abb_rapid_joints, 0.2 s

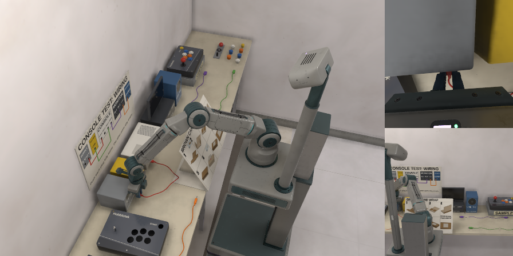R joints -26 59 20 71 -21 54 46, 570 383 52, 0 0 -100, 6 -100 0, 12. Torso joints 595. Base. Camera 28 1195 1505, 22 -66 -72, -94 -33 1
MoveAbsJ [-25.8,59.0,20.2,70.5,-21.4,54.3,46.3], vmax, fine, tool0;
g_MoveTo 11.8;
Set_torso [595.3];
Set_base [0.0,0.0,0.0];

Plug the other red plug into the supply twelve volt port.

MoveAbsJ [-25.8,59.2,20.2,70.1,-21.4,54.6,46.1], vmax, fine, tool0;
g_MoveTo 6.1;
Set_base [-0.1,0.0,0.0];
